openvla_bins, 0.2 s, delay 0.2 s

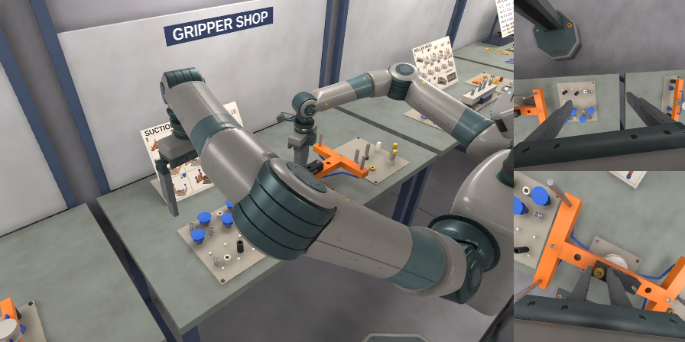R 161 -7 1271, 2 81 59, 56 -50 66, 35. L -132 56 791, 2 80 59, -73 42 -55, 128. Base. Camera 887, -2 -81 -59

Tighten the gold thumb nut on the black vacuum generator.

128 129 128 127 62 80 69 128 128 128 128 128 128 255 128 128 128
